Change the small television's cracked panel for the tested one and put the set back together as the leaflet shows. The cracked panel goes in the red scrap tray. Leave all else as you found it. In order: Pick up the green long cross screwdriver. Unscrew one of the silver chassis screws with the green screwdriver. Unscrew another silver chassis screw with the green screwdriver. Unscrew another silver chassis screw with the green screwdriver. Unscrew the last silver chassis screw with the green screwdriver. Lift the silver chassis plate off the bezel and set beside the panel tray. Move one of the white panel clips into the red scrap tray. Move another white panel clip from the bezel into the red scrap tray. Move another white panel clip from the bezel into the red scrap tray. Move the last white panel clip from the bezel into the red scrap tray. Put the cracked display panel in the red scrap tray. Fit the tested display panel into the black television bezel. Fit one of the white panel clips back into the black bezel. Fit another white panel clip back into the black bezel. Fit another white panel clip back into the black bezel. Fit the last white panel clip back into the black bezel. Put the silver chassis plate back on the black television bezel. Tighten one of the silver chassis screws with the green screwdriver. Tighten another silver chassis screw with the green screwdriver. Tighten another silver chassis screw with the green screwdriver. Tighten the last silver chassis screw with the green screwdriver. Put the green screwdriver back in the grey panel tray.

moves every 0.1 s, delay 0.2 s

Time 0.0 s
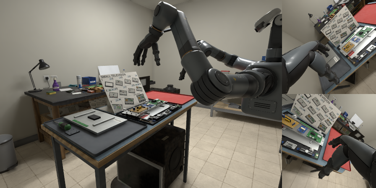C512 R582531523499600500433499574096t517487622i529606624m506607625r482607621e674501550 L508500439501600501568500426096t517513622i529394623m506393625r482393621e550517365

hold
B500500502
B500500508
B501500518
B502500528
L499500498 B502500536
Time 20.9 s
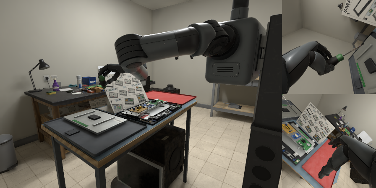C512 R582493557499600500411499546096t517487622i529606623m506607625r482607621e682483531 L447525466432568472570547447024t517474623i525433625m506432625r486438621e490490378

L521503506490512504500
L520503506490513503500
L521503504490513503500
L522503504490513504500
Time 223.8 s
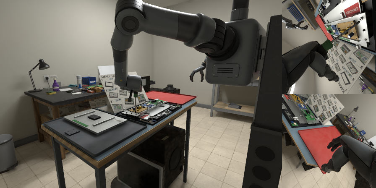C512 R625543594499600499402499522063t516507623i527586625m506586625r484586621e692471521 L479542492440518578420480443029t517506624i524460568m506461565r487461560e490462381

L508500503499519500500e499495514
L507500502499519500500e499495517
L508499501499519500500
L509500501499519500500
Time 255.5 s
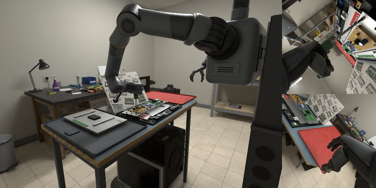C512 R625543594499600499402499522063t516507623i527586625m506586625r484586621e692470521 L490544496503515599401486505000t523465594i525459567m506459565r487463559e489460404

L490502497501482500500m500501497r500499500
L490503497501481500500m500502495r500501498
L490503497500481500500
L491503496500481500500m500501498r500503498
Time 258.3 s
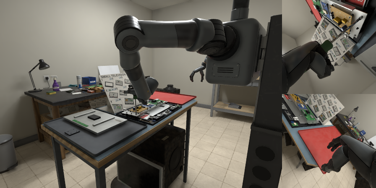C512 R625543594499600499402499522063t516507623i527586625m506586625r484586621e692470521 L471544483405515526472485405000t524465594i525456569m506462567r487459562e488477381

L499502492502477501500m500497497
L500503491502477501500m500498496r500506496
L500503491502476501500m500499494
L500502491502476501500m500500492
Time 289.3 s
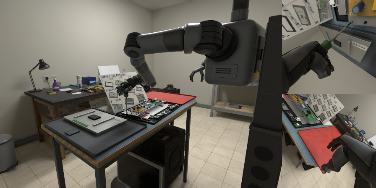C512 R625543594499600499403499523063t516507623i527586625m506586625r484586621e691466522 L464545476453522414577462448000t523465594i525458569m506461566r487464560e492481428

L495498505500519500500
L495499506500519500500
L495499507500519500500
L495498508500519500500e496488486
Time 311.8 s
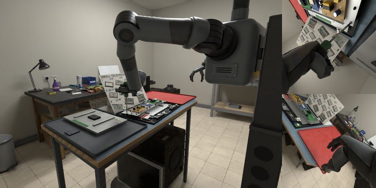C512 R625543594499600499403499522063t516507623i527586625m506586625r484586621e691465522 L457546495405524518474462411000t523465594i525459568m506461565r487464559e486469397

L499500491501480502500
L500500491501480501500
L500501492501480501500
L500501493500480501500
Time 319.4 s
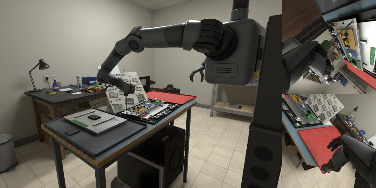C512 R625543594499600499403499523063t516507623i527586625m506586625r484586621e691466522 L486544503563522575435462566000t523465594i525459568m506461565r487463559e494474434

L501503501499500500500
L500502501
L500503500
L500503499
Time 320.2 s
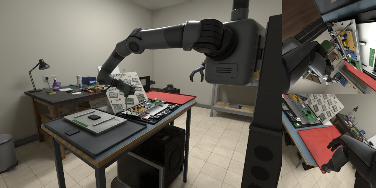C512 R625543594499600499403499523063t516507623i527586625m506586625r484586621e691466522 L486546503562523575435462566000t523465594i525459568m506461565r487463559e495475434

L493501505500481499500m500496499r500497502
L492501504500481500500m500496498r500497501
L492501504500480500500m500498496r500498500
L491502504500480500500m500499494
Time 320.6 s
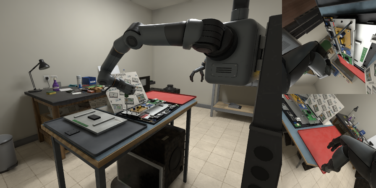C512 R625543594499600499403499523063t516507623i527586625m506586625r484586621e691466522 L483546506544523587422463550000t523465594i525458568m506459567r487462560e492471429

L490502503500481500500
L490502502500481500500m500502497r500502499
L491501501500480500500m500503496r500503498
L491501500500481500500m500503494
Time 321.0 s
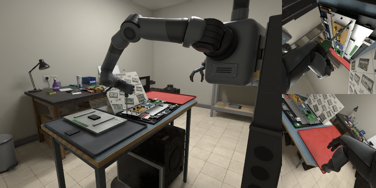C512 R625543594499600499403499523063t516507623i527586625m506586625r484586621e691466522 L478546508517523596411463525000t523465594i525458568m506458566r487461560e490464422

L491501500500481500500r500502498
L492500500500481500500m500501493r500500498
L492500499501481500500m500499493r500498499
L491500499501481499500
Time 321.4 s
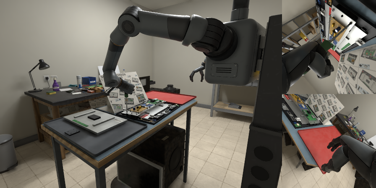C512 R625543594499600499403499522063t516507623i527586625m506586625r484586621e691466522 L473546508489524597407462498000t523465594i525459568m506461566r487464559e489459414

L491501498501480499500
L492501497501481500500
L492501496500481500500m500498499r500498501
L492501496501481500500m500496498r500497501
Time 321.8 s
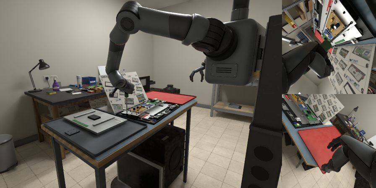C512 R625543594499600499403499522063t516507623i527586625m506586625r484586621e691466522 L468546508461523589412463471000t523465594i525459568m506461566r487463559e489458407

L492501496501481500500
L492501495500481500500r500497501
L493502494500484500500m500498495
L495501495501487500500m500499494r500499500e499532475
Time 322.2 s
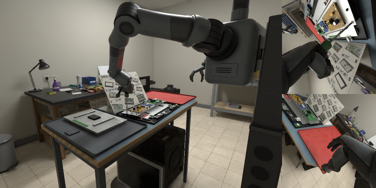C512 R625543594499600499403499523063t516507623i527586625m506586625r484586621e691466522 L464546506437523574424463447000t523465594i525458568m506459566r487462560e487462397

L496501496501489500500e500522485
L495500495501488500500m500502497r500502500
L495500495501485501500m500502496r500502499
L495500494500482501500m500502495r500503499
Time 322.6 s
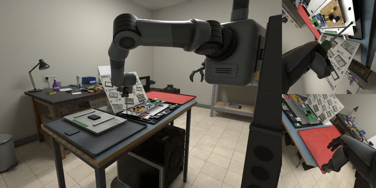C512 R625543594499600499403499523063t516507623i527586625m506586625r484586621e691466522 L461546503424523561435463433000t523465594i525458568m506459566r487462559e486474388

L495499493500480501500m500501494
L495499492500480501500m500500493r500501499
L495499491500480501500m500499493r500499499
L495499492501480500500e500497518
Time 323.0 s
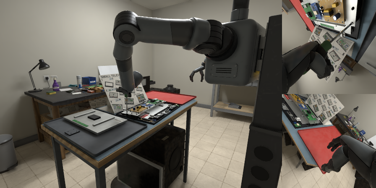C512 R625543594499600499403499522063t516507623i527586625m506586625r484586621e691466522 L459546499411523539455463419000t523465594i525459568m506461566r487464559e486470392

Re499498500 L496499491501479500500
L497499491500479501500
L498499492499480501500
L498500492500480501500
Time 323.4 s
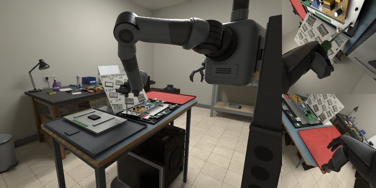C512 R625543594499600499403499523063t516507623i527586625m506586625r484586621e691466522 L457546494404523512480463409000t523465594i525459568m506461566r487464559e486469399

L499500492500480501500
L500501492500480501500
L501500492500479501500
L501500492500479501500e503506521
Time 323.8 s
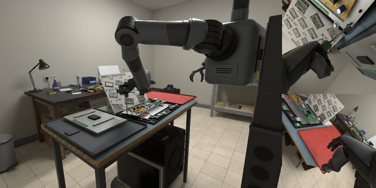C512 R625543594499600499403499523063t516507623i527586625m506586625r484586621e691465522 L456546490404523484506462408000t523465594i525459568m506461566r487464559e486471406

L502500492500480501500e503506520
L503500491500480501500m500498499r500498501e504508519
L503500491500480501500m500497498r500497501e504509518
L503501491500480501500m500496498r500496501e505506519
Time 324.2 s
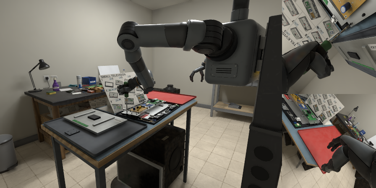C512 R625543594499600499403499523063t516507623i527586625m506586625r484586621e691465522 L458546485413523457533462414000t523465594i525459568m506461566r487464559e487473414

L504502492500480501500r500496501e506505521
L505502494500480501500m500497496
L506502494499480501500m500498494r500497500
L506502494499480501500
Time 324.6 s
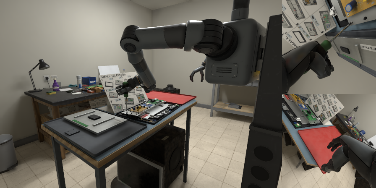C512 R625543594499600499403499523063t516507623i527586625m506586625r484586621e691465522 L460546480429524433557463427000t523465594i525458568m506459567r487462560e489476421

L507501494499480500500
L507501495499484500500m500502497r500502499
L504501498499492501500m500502495r500503499
Lm500503494r500504498
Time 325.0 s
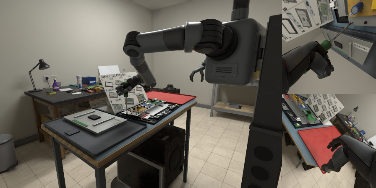C512 R625543594499600499403499522063t516507623i527586625m506586625r484586621e691465522 L463546476451524416575462446000t523465594i525458568m506459566r487461560e491480427

Lm500501493
Lm500499493r500500499
Lr500498499
L499499500
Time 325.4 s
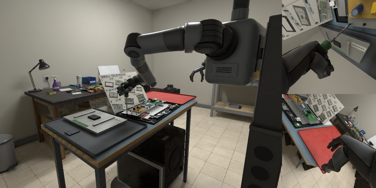C512 R625543594499600499403499523063t516507623i527586625m506586625r484586621e691465522 L465546476454524414577462449000t523465594i525459568m506461565r487465559e492481428

L498496501499502501500
L497494502500507501500
L495494503500513501500
L495495504500517501500e495486489
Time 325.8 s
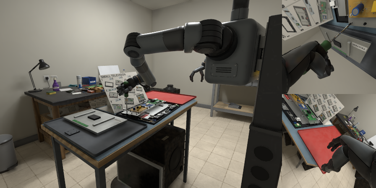C512 R625543595499600499403499523063t516507623i527586625m506586625r484586621e691465522 L464546477452523415576462447000t523465594i525459568m506461566r487464559e492481428

L495497506500519501500
L495499507500519500500
L495500507500519500500
L495500507500519500500
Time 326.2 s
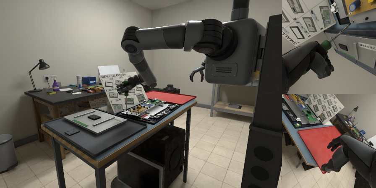C512 R625543594499600499403499523063t516507623i527586625m506586625r484586621e691465522 L461544480432522431560463429000t523465594i525459568m506461566r487464559e490476423

L496500507500519500500
L497500507500519500500
L497500508501519499500e497490483
L498500509501519499500e498490485
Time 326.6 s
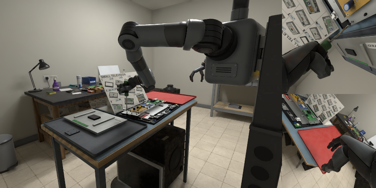C512 R625543594499600499403499522063t516507623i527586625m506586625r484586621e691465522 L458544484415522453537462415000t523465594i525459568m506461566r487464559e488473417

L498500509500519500500
L499500508500519500500
L499499508500519500500
L499499508500519500500
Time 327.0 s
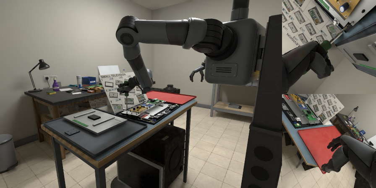C512 R625543594499600499403499523063t516507623i527586625m506586625r484586621e691465522 L457544489405522479512462408000t523465594i525459568m506461565r487464559e487469410

L499499508500519499500
L500499508500519499500
L501499508501519500500
L502500508501519500500e501498485
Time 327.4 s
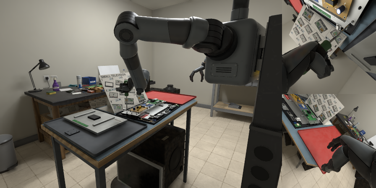C512 R625543594499600499403499522063t516507623i527586625m506586625r484586621e691465522 L457544494403523507485462409000t523465594i525459568m506461565r487464559e486468402

L503500507500519499500
L504499507500519499500
L504498507500519500500
L505500507500519500500
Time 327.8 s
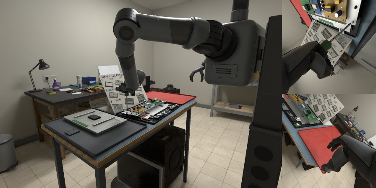C512 R625543595499600499403499523063t516507623i527586625m506586625r484586621e691466522 L458544498409523534459462417000t523465594i525459568m506461565r487464559e487467395

L505500507501518499500
L505500506501516499500
L504499504500513499500m500497499r500498501e500515488
L501499502499509500500m500496499r500497502
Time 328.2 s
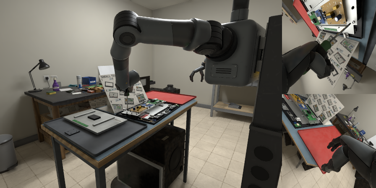C512 R625543594499600499403499523063t516507623i527586625m506586625r484586621e691466522 L462544502422522558438463431000t523465594i525459568m506461565r487464559e487471388

L499499502500507500500r500496502e500486508
L502500504500508499500m500497498r500496501e499478516
Re500499500 L504499504499511499500m500498496r500498500e501470522
L505499504499516500500m500499494r500500498
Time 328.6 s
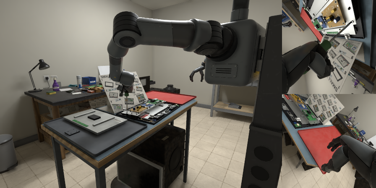C512 R624543594499600499403499523063t516507623i527586625m506586625r484586621e691466522 L462544504431522569429463440000t523465594i525458568m506459567r487461561e487472386

L506501503499518500500
L507499503499519499500
L508500502499519499500m500502496r500503499
L508500502500519500500m500502495r500503498
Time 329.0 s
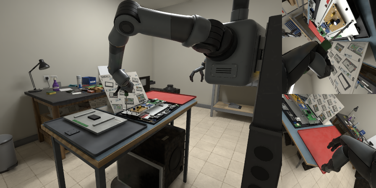C512 R625543594499600499403499523063t516507623i527586625m506586625r484586621e691465522 L466544506449522583417462459000t523465594i525458568m506459566r487461560e487461396

L509500502500519500500m500502494r500504498
L509500502499518500500m500500493r500502498
L510499502500518500500m500499493r500500499
L510500501500519500500m500498494r500497500
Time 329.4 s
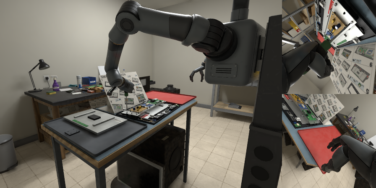C512 R625543594499600499403499523063t516507623i527586625m506586625r484586621e691465522 L470544507475522594409463485000t523465594i525459568m506461566r487465559e488458405

L510501500500519500500
L509500499500519500500
L508500498500519500500m500498499r500498501
L508501497500518500500m500497498
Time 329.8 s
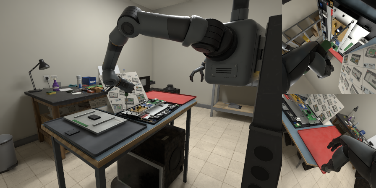C512 R625543594499600499403499523063t516507623i527586625m506586625r484586621e691465522 L476544508503522597408462511000t523465594i525459568m506461566r487463559e489460412

L509501497500518500500m500497498r500497501
L508500497500519500500m500497497r500498500
L507499496500519500500m500498495e507511524
L507500495499518500500m500499494r500500498
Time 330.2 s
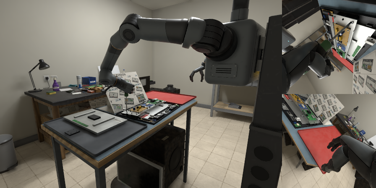C512 R625543594499600499403499523063t516507623i527586625m506586625r484586621e691465522 L480544506530522593415462537000t523465594i525458568m506459566r487462560e490465419

L507499496500519500500
L508500495500519500500
L506500496500514500500m500500497r500501500
Lm500500496r500502500
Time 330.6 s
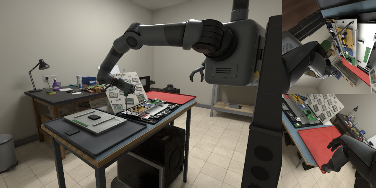C512 R625543594499600499403499523063t516507623i527586625m506586625r484586621e691466522 L485544504556523580429463560000t523465594i525458568m506460566r487462559e493471429

Lm500500495
Lm500499494r500501499
Lm500499493
Lr500499499
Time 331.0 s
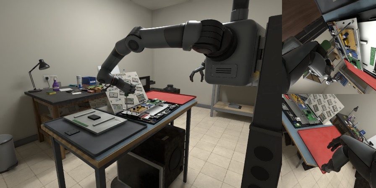C512 R625543594499600499403499523063t516507623i527586625m506586625r484586621e691466522 L486544503562523575435463566000t523465594i525459568m506460566r487463559e494474433

L499500500501500500500
L499501500
L500503500
L500503500
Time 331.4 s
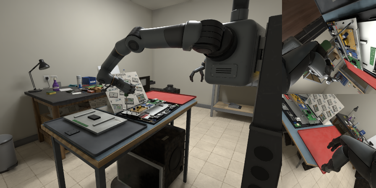C512 R625543594499600499403499523063t516507623i527586625m506586625r484586621e691466522 L486544503562522575435462565000t523465594i525459568m506460566r487463559e494474433

L500502500
L500501500500500500500
hold
hold
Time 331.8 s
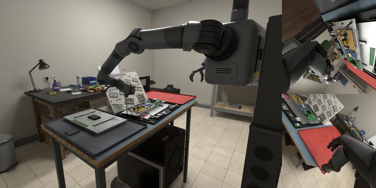C512 R625543594499600499403499523063t516507623i527586625m506586625r484586621e691466522 L486546503562522575435462565000t523465594i525459568m506460566r487463559e495475434

L497502502500492500500m500498498r500499501
L494503505500484500500r500498501
L493503505500481500500m500497497r500497501
L492503504500480500500
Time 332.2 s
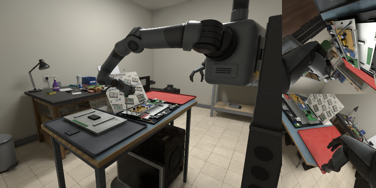C512 R625543595499600499403499523063t516507623i527586625m506586625r484586621e691466522 L485546504556522580429462560000t523465594i525459568m506460566r487463559e494475432

L492503503500480500500m500498495r500497500
L492503503500481499500m500499494
L491503502501481499500
L490502501501481500500
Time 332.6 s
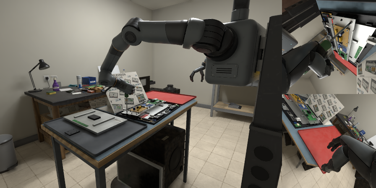C512 R625543594499600499403499523063t516507623i527586625m506586625r484586621e691466522 L481546507531522593415462537000t523465594i525458568m506459566r487462560e491467425

L491502500500481500500m500500498r500501499
L491503499500480500500m500501497r500502499
L490503499501480500500m500501495
L491502499501481500500m500500494r500502498
